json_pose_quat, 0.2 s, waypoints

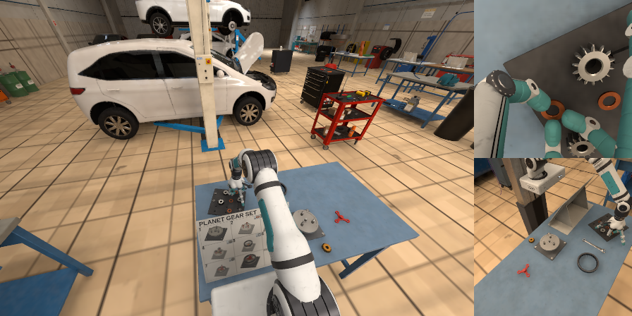R 701 13 25, 0 0 -100, 15 99 0, 20, tips 0 -18 133, 104 -33 137, 10 14 133, -11 14 133, -104 -33 137. Base. Camera 27 167 883, 76 -18 -63, -23 -97 0
{"arm": {"position": [0.701, 0.013, 0.025], "rotation": [0.001, 0.076, 0.997, -0.002], "gripper": 0.020, "thumb": [0.000, -0.018, 0.133], "index": [0.104, -0.033, 0.137], "middle": [0.010, 0.014, 0.133], "ring": [-0.011, 0.014, 0.133], "little": [-0.104, -0.033, 0.137]}, "base": [0.000, 0.000, 0.000]}

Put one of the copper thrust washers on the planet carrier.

{"arm": {"position": [0.701, 0.012, 0.027], "gripper": 0.005, "thumb": [0.000, -0.015, 0.131], "index": [0.100, -0.032, 0.140], "middle": [0.008, 0.011, 0.131], "ring": [-0.009, 0.012, 0.131], "little": [-0.100, -0.032, 0.140]}}
